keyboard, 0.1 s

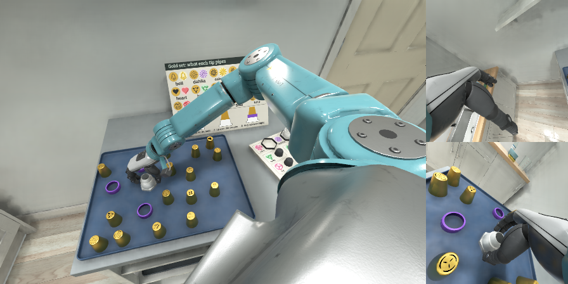R -220 549 354, 0 100 0, -100 0 4, 56, tips 15 11 125, 21 82 126, 4 83 126. L -507 -20 29, 0 100 0, 79 0 -62, 96, tips 15 12 123, 21 -106 124, 4 -106 125. Base. Head -52 46. Camera 1406, 0 72 69, 100 0 0

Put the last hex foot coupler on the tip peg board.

R> a1 w1
